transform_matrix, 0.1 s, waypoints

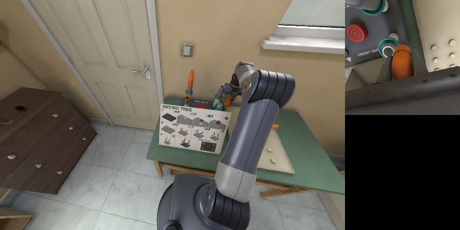R 628 -102 237, 0 0 -100, -3 -100 0, 37. Base. Head 10 51. Camera 17 166 769, 63 11 -77, 17 -99 0
matrix: 0.999 -0.033 -0.002 0.628 -0.033 -0.999 -0.004 -0.102 -0.002 0.004 -1.000 0.237; gripper: 0.037
base: 0.000 0.000 0.000
head: 0.169 0.882

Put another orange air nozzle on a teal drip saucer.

matrix: 0.999 -0.033 -0.003 0.632 -0.033 -0.999 -0.002 -0.077 -0.003 0.002 -1.000 0.231; gripper: 0.000
base: 0.000 0.001 0.000
head: 0.155 0.880
